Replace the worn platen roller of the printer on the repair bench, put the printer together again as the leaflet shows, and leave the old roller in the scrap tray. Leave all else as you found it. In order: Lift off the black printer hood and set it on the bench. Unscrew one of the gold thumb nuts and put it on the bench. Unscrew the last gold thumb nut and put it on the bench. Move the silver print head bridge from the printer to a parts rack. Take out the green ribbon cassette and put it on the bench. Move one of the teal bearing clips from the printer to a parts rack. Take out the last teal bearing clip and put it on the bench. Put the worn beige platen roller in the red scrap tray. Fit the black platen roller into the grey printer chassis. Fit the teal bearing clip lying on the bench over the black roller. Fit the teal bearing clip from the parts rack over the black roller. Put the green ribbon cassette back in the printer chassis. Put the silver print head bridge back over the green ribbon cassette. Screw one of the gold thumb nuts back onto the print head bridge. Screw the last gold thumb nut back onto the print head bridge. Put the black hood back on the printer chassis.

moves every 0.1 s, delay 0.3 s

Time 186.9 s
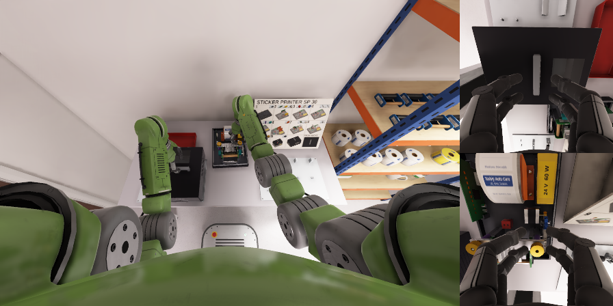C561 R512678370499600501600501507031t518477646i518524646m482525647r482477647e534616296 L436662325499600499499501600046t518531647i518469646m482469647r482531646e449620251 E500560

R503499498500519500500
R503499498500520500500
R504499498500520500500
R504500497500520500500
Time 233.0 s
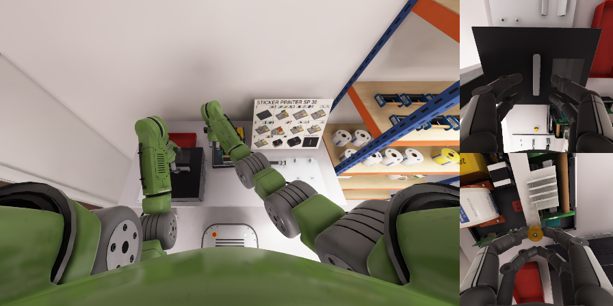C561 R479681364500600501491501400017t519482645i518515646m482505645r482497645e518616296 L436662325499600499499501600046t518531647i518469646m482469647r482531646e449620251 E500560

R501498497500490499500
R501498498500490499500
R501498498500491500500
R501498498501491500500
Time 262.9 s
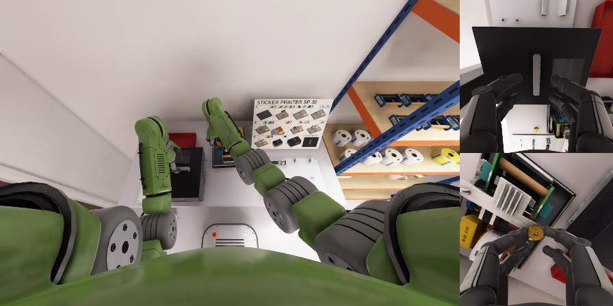C561 R481679367502600500421502439021t519481646i518518646m482518647r482482646e518615299 L436662325499600499499501600046t518531647i518469646m482469647r482531646e449620251 E500560

Rm500495500r500505500
Rm500495500r500505500
Rm500495500r500505500
Rm500495500r500505500
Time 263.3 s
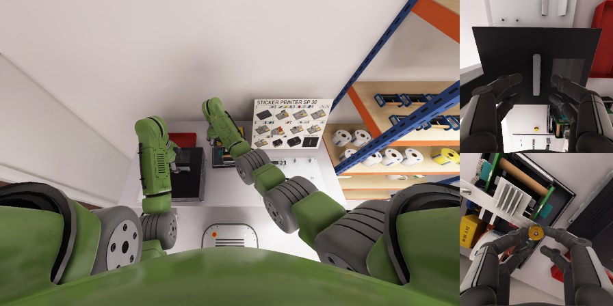C561 R481679367502600500421502439024t519480647i518520647m482513647r482486646e518615299 L436662325499600499499501600046t518531647i518469646m482469647r482531646e449620251 E500560

Rm500495500r500505500
Rt500501500i500498500m500498500r500501500
Rt500505499i500493498m500494497r500506497
Rt500509497i500487496m500489494r500511494
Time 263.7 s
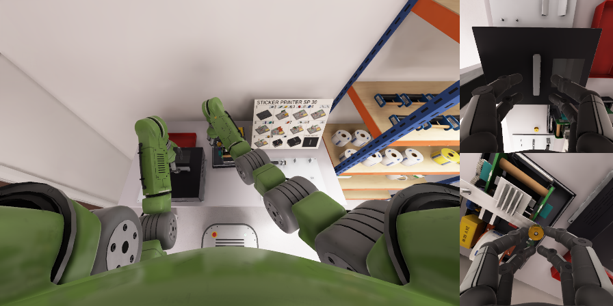C561 R481679367502600500421502439024t519480646i518520647m482508647r482492647e518615299 L436662325499600499499501600046t518531647i518469646m482469647r482531646e449620251 E500560

Rt500509497i500487495m500488494r500512494
Ri500487496
hold
hold
R500498498
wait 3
R500498498500496500500
R500499498500489500500
R499499497500483500500
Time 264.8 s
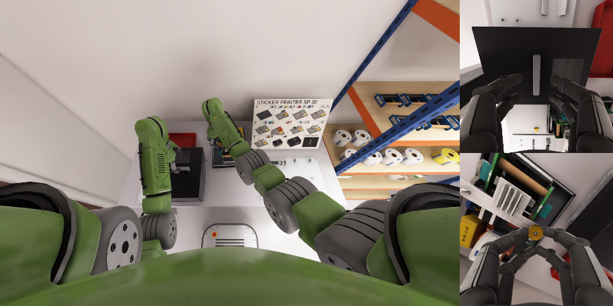C561 R481679367502600500421502439019t519482646i518517646m482505646r482494646e518615299 L436662325499600499499501600046t518531647i518469646m482469647r482531646e449620251 E500560

R498499497500480500500
R498499497500480500500t500506498i500492497m500493497r500507497
R499499496500480500500t500504499i500496498m500496498r500504498
R499499496500480500500t500505499i500494498m500494498r500506498
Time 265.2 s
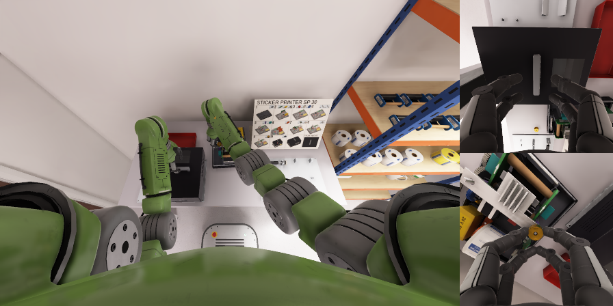C561 R480679367502600501432502427019t519482646i518517646m482505646r482494646e518615299 L436662325499600499499501600046t518531647i518469646m482469647r482531646e449620251 E500560

R499499496500481500500t499506498m500493497
R499499496500481500500t499505498i500495498m500495498r500505498
R499499496500480500500i500494498m500494497r500506497
R499499496500480500500t500506498i500493498m500493497r500507497
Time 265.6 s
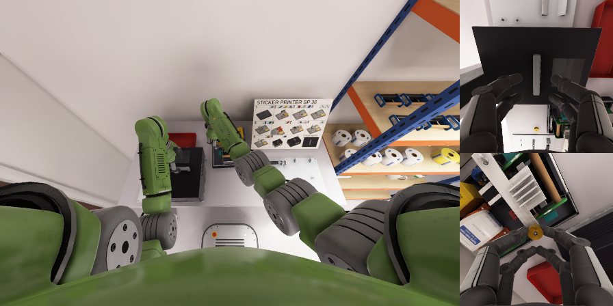C561 R479679366502600501456502410020t519481647i518518646m482506646r482494646e518615298 L436662325499600499499501600046t518531647i518469646m482469647r482531646e449620251 E500560

R499499496500481500500t500507497i500491497m500491496r500509496
R499499495500481500500t500508498i500490497m500490496r500510496
R500499495500480500500t500509497i500489496m500489495r500511495
R500499495500480500500i500489496
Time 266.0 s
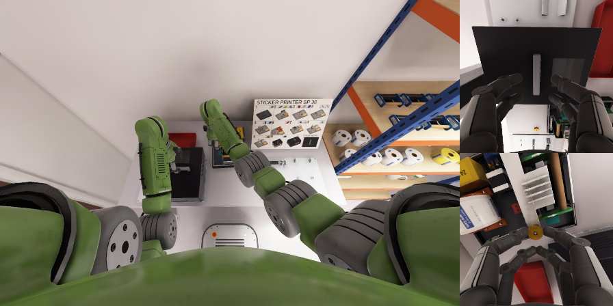C561 R479679365502600501482502402020t519481647i518518646m482506646r482494646e518615297 L436662325499600499499501600046t518531647i518469646m482469647r482531646e449620251 E500560

R500499495500480500500r500511495
R500499496500481500500
R501499496500481500500
R501499495500480500500
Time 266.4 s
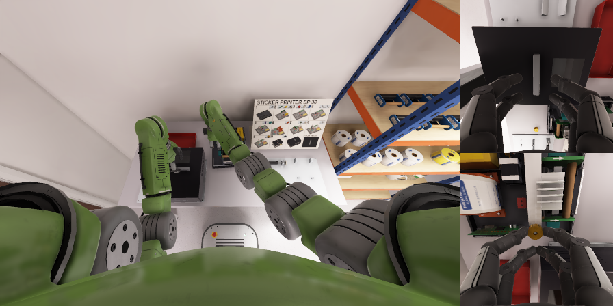C561 R479679363501600502510501401020t519481647i518517646m482505646r482494646e518616296 L436662325499600499499501600046t518531647i518469646m482469647r482531646e449620251 E500560

R501499495500480500500
R501499495499481500500
R501499495499481500500
R502499495500480500500
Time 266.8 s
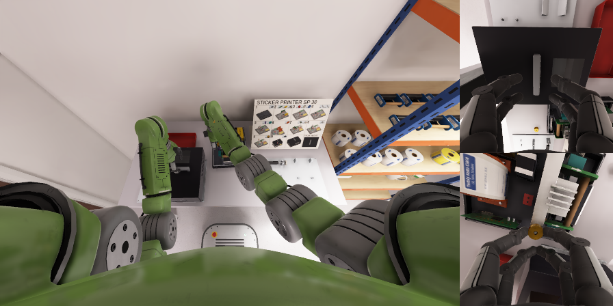C561 R479679362501600502538502407020t519482646i518517646m482505646r482494646e519617295 L436662325499600499499501600046t518531647i518469646m482469647r482531646e449620251 E500560

R502499495500480500500
R502499495500480500500
R502499495500480500500
R502499496500481500500
